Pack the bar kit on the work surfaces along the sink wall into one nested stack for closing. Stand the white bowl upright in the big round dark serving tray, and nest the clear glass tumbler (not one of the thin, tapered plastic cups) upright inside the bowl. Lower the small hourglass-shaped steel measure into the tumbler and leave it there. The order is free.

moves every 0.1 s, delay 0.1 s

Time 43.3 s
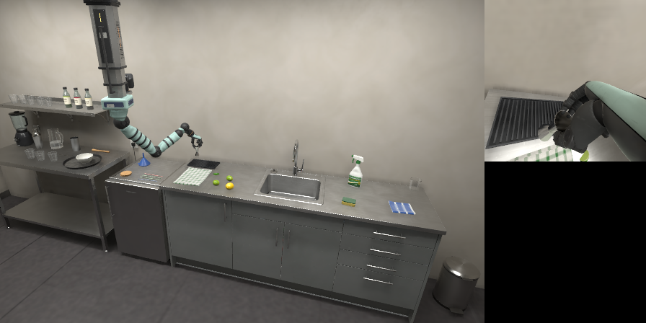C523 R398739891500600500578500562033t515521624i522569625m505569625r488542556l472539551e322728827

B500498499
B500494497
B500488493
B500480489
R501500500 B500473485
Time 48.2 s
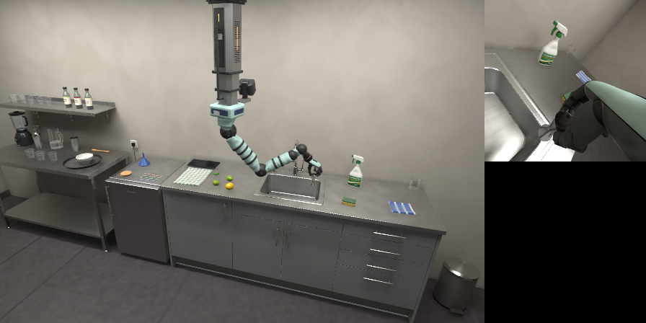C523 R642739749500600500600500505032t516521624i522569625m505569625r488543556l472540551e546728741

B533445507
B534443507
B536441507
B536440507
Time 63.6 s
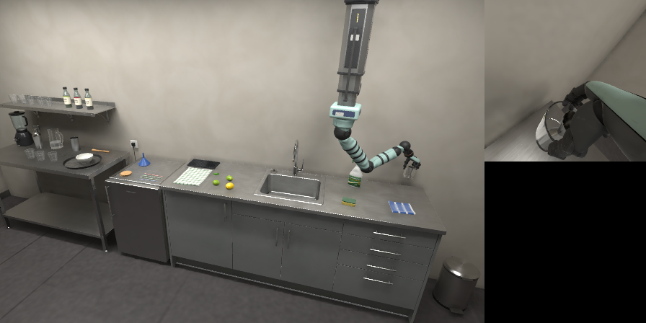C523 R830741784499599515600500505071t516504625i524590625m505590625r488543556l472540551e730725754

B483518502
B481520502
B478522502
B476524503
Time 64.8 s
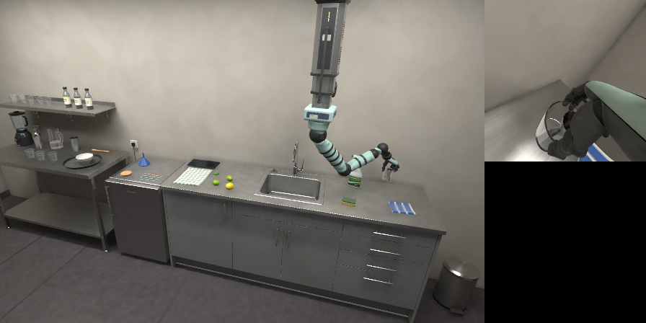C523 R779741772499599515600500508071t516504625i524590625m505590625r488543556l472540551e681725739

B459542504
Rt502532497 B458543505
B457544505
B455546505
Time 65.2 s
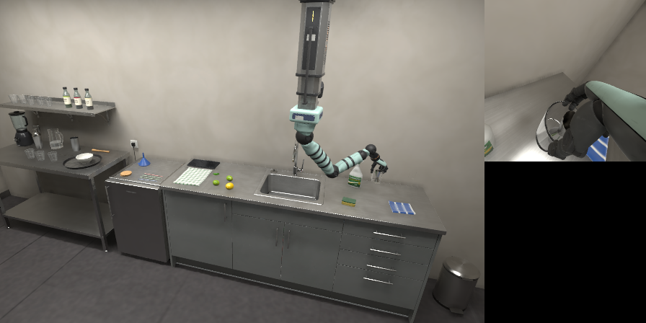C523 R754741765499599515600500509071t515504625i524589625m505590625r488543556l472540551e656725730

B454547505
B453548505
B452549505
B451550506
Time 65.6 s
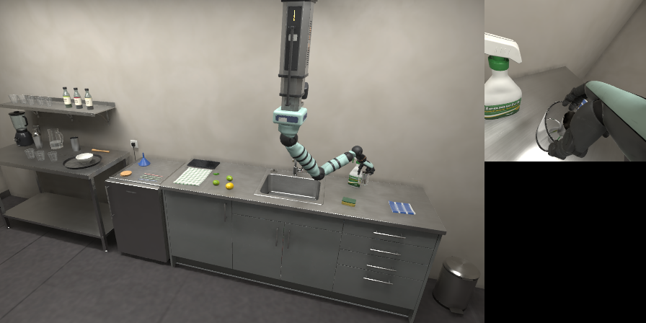C523 R725741757498599515599500511071t515504625i524589625m505590625r488543556l472540551e628725721

B450551506
B450552506
B449553505
B448554505
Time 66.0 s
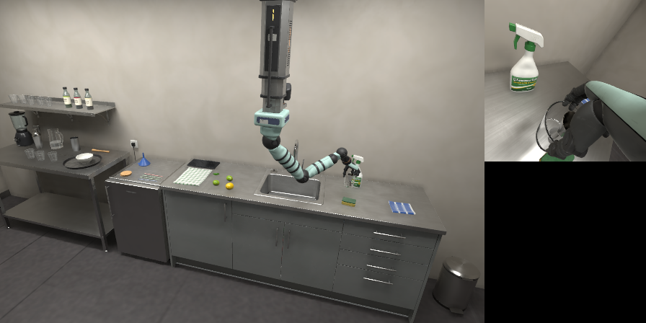C523 R695741748498599515599500513071t515504625i524589625m505590625r488543556l472540551e598725710

B448554506
B448553506
B447554506
B447554506
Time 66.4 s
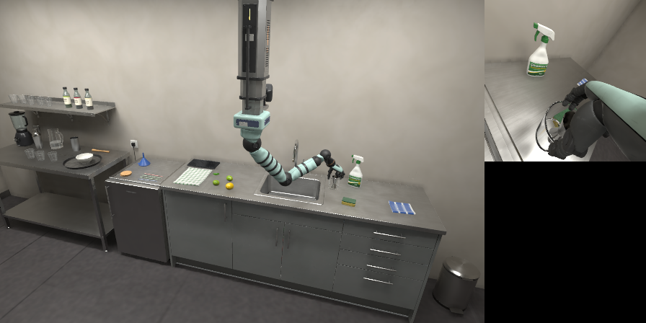C523 R663741737498599515599500514071t515504625i524589625m505590625r488543556l472540551e567725698

B447554506
B448554506
B448554506
B448554506
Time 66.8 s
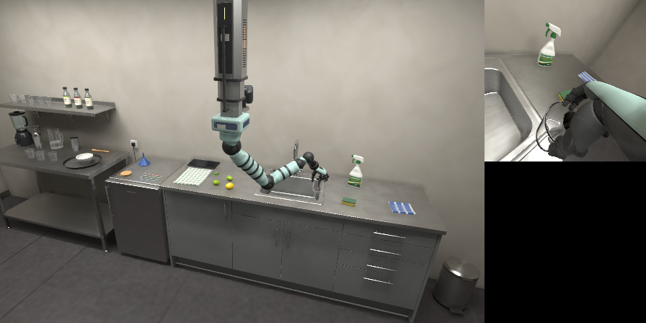C523 R627741725498599515599500516071t515504625i524589625m505590625r488543556l472540551e536725685

B448553505
B449552505
B449552506
B450551506
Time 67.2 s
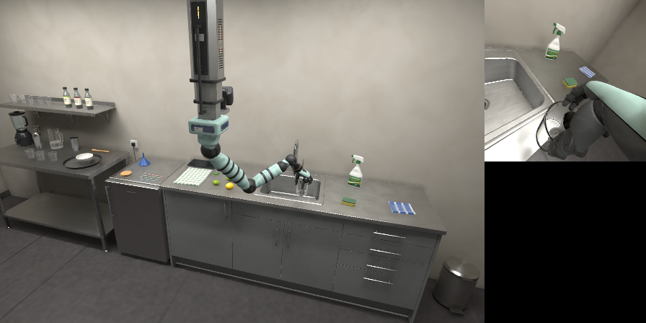C523 R601741715497599515598500518071t515504625i524589625m505590625r488543556l472540551e506725672

B451550505
B452549505
B453548505
B454547505
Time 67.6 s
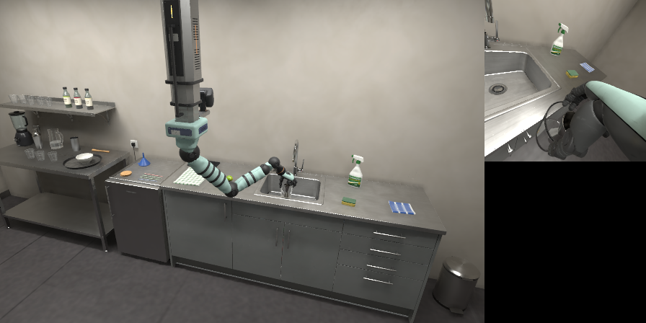C523 R572741704497599515598500519071t515504625i524589625m505590625r488543556l472540551e478725660

B456546505
B457545505
B458543505
B459542505
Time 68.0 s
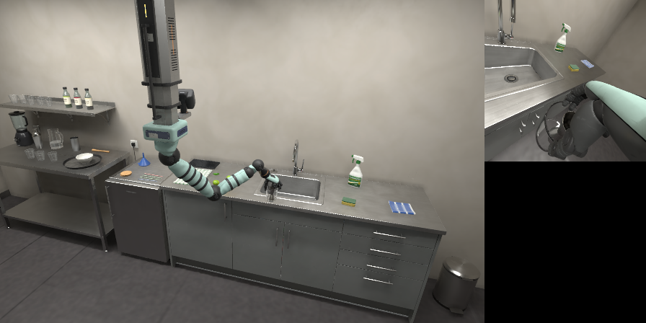C523 R546741694497599515598500521071t515504625i524589625m505590625r488543556l472540551e453725648

B461540504
B463538504
B465536504
B467535504
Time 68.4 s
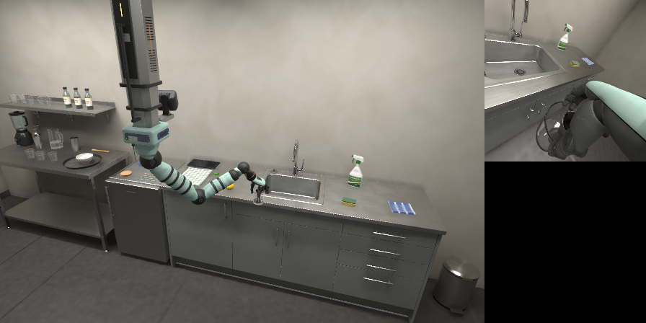C523 R525741685497599515598500522071t515504625i524589625m505590625r488543556l472540551e432725638

B468533503
B470531503
B472528503
B475526503
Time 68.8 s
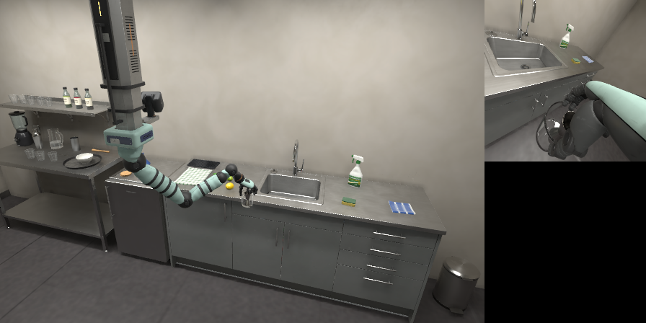C523 R507741677497599514597500523071t515504625i524589625m505590625r488543556l472540551e415725629

B477524503
B478523503
B480520502
B483518502
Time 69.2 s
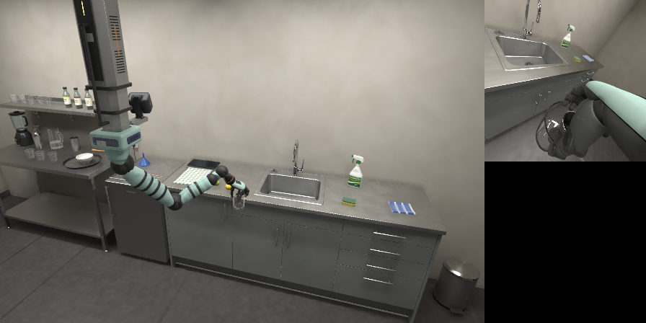C523 R494741672496599514597500524071t515504625i524589625m505590625r488543556l472540551e402725623

B485515502
B487513501
B490511501
B492509501
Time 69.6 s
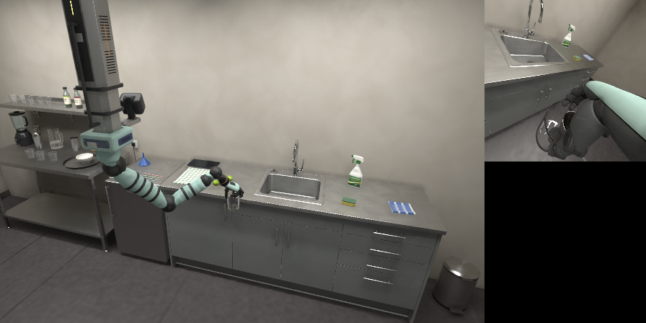C523 R487741668496599514597500524071t515504625i524589625m505590625r488543556l472540551e395725619

Rt504532496i499484500m499484498 B494506501
hold
hold
hold
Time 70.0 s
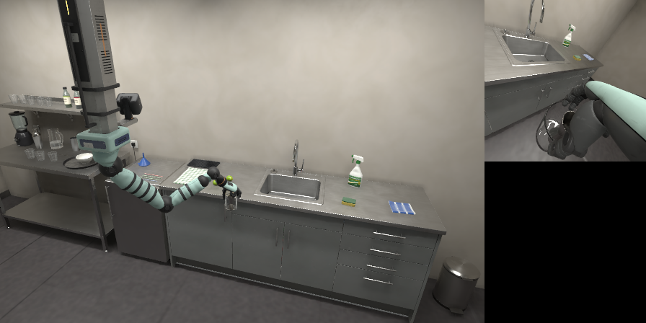C523 R485741667496599515597500525071t516505625i524590625m505591625r488543556l472540551e393725618

hold
hold
B501499501
B503497504
Rt501531496i499483499m499484498 B506495508
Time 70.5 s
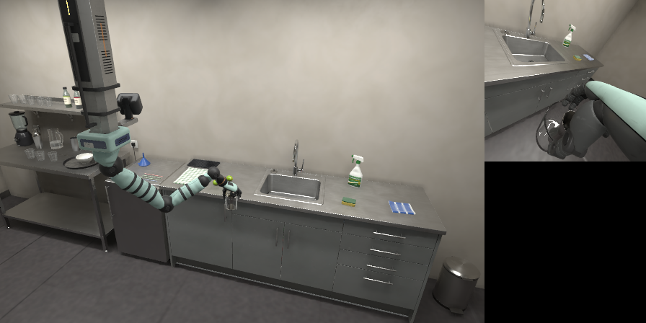C523 R485741668496599514597500525071t516505625i524590625m505591625r488543556l472540551e394725619

B510493513
B513490517
B516488520
B519485524
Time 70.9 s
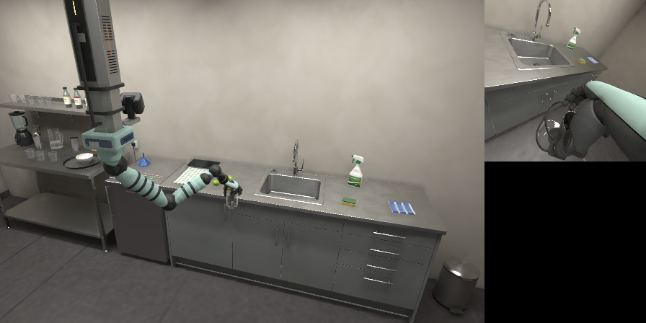C523 R487741682496599514595500531071t515504624i524589625m505590625r488543556l472540551e398725626

B523483528
B526481531
B528479535
B530477538
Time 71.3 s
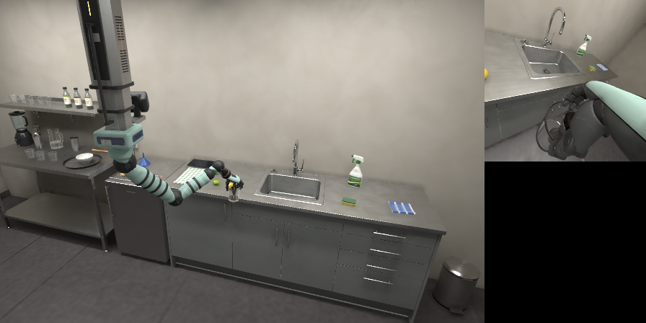C523 R488741702494599514592500539071t515504624i524589625m505590625r488543556l472540551e405725640

B534475542
B537474545
B539472548
B541470551
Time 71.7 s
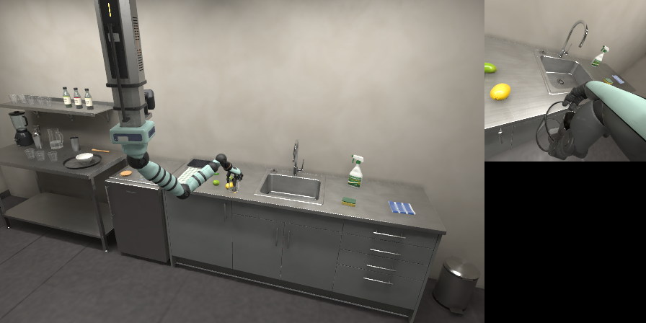C523 R486741735493599513586500551071t515504624i524589625m505590625r488543556l472540551e412725662

Rt504531497i499484500m499484498 B544469554
B547467557
B549466559
B550464561
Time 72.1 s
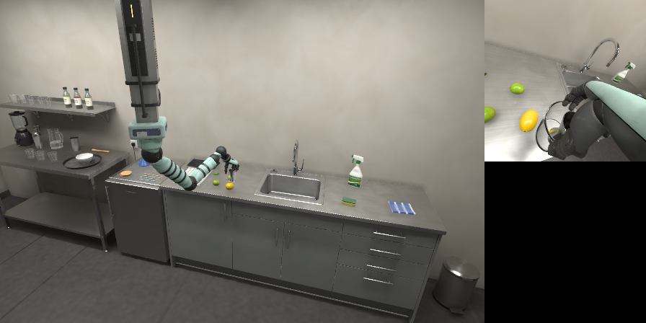C523 R478741775491599511576500565071t516504625i524589625m505590625r488543556l472540551e417725690

B552463564
B554462566
B555462568
B557461569
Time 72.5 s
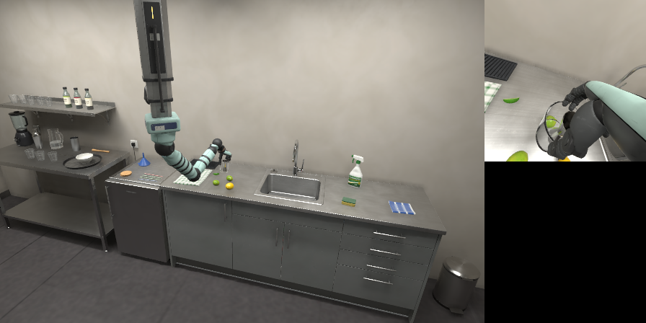C523 R459741819488599509561500579071t516504625i524589626m505590625r488543556l472540551e417725724

B558460571
B559459572
B560458573
B561458573
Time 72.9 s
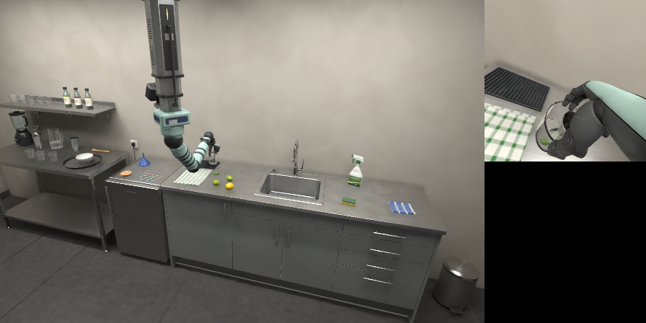C523 R429741862487599506542500591071t516504625i524589626m505590625r488543556l472540551e409725760

B561458574
B561458574
Rt501531496i500484499m499484498 B562457575
Ri500484499m499484498 B562458575
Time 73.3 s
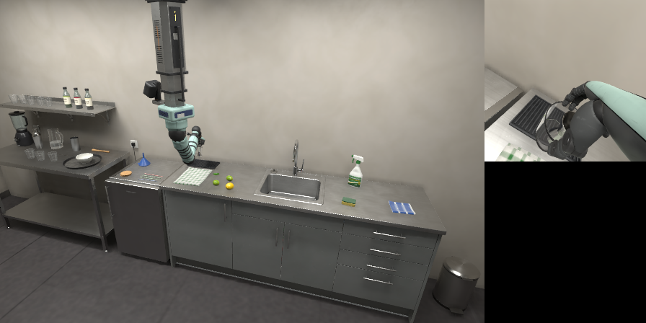C523 R389741898486599503521500598071t516504625i524589625m505590625r488543556l472540551e393725794

Ri500484499m499484498 B562458575
Rt503531497i500484500m499484498 B561458575
B560458574
B560459572
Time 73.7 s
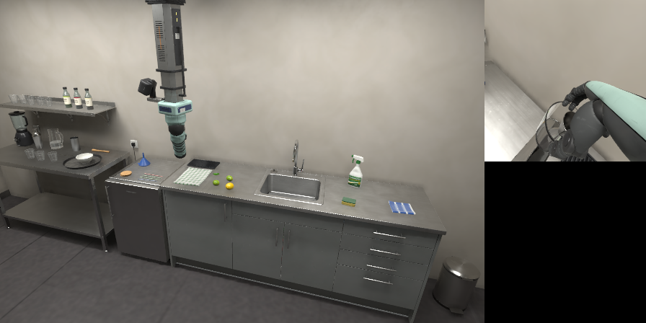C523 R341741924485599500498500600071t515504624i524589625m505590625r488543556l472540551e369725824

B559459571
B558460570
B556460569
B555461568
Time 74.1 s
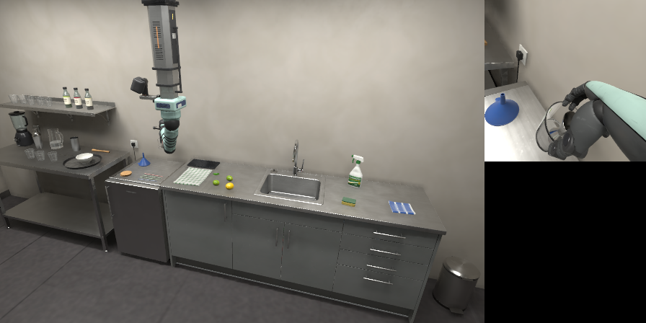C523 R292741939486599497476500597071t515504624i524589626m505590625r488543556l472540551e340725847

B554463566
B552464563
B550465561
B547466558
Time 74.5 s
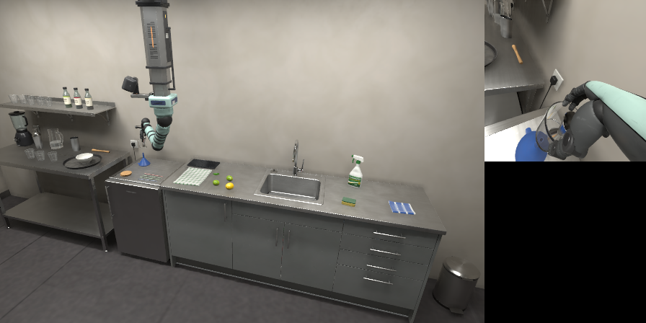C523 R246741942487599494458500591071t515504624i524589626m505590625r488543556l472540551e311725861

B545467556
B543469553
B541470551
B539472548
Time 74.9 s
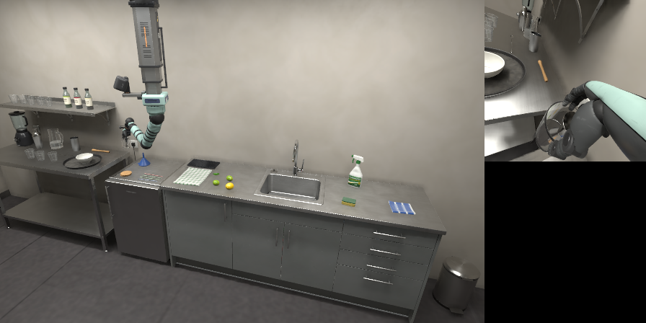C523 R207741938488599492443500582071t515504624i524589626m505590625r488543556l472540551e285725869

B536474544
B533476541
B530478538
B527480534
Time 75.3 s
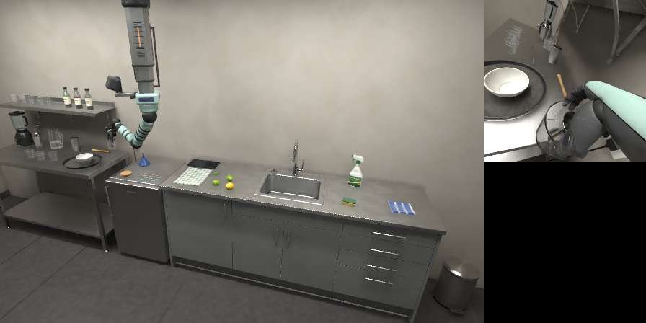C523 R177741930489599490433500574071t515504624i524589626m505590625r488543556l472540551e263725872

B524482530
B522483527
B519486523
B515488519
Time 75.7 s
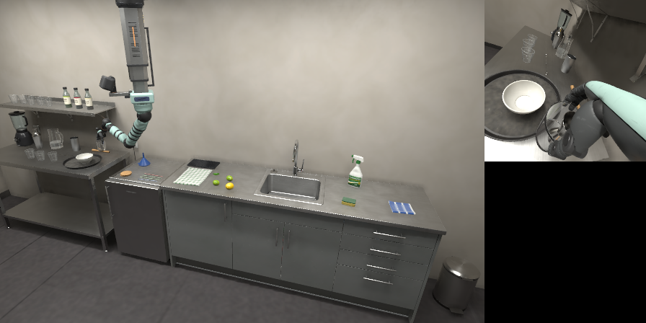C523 R157741922490599489427500568071t515504624i524589626m505590625r488543556l472540551e249725872

B512491515
B509493512
B506495508
Ri500484499m499484498
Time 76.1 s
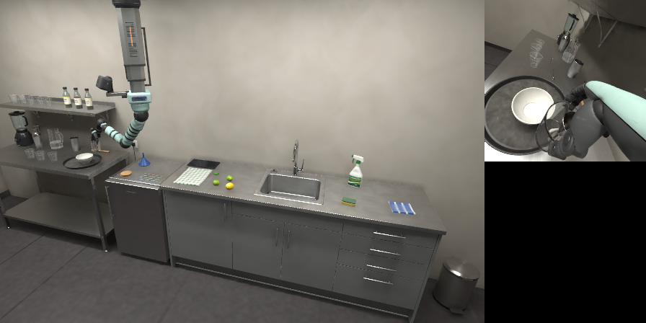C523 R150741919490599489425500566071t515504624i524589626m505590625r488543556l472540551e243725872

Ri500484499m499484498
Ri500484499m499484498
Ri500484500m499484498
Ri500484500m499485498
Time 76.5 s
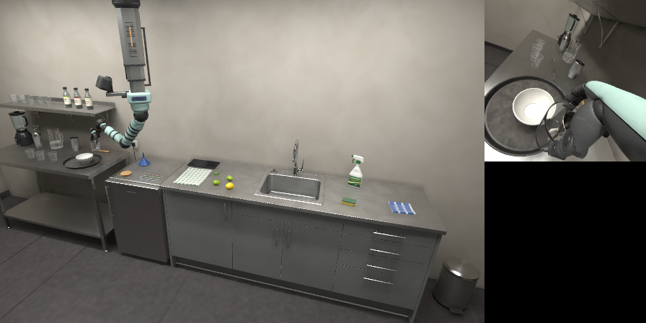C523 R150741919490599489425500566070t515504624i524589625m505590625r488543556l472540551e243725872

Ri500484500m499485498
Ri500484499m499484498
Ri500484499m499484498
Ri500484499m499484498
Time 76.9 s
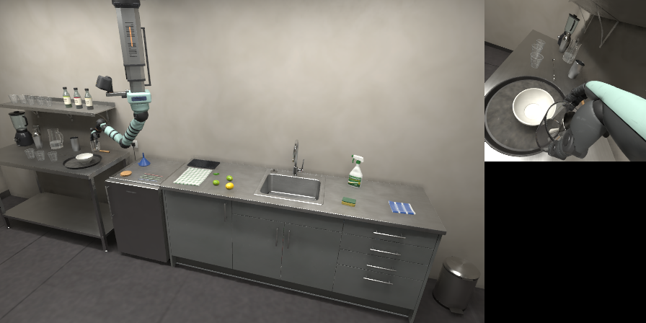C523 R150741919490599489425500566070t515504624i524589625m505590625r488543556l472540551e243725872

Ri500484500m499485498
Rt503532497i500484500m499485498
R495500500i500484500m499485498
R489501499500499500500i500484499m499484498
R477503498500498500500i500484499m499484498
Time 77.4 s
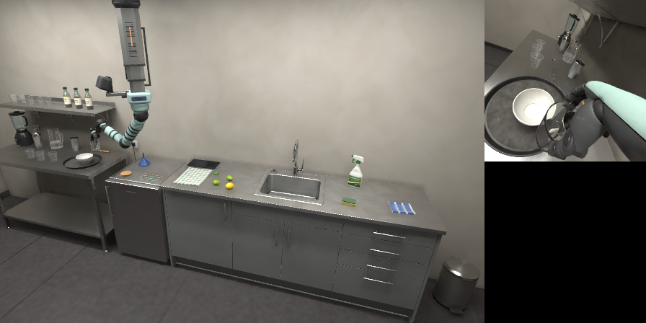C523 R149742919490599489425500566070t515504625i524589626m505590625r488543556l472540551e241724872

R466507498500497500500i500484499m499484498
R456508497500496500500i500484499m499485498
R452509497500496501500i500484500m499485498
R457513497500496501500i500484500m499484498
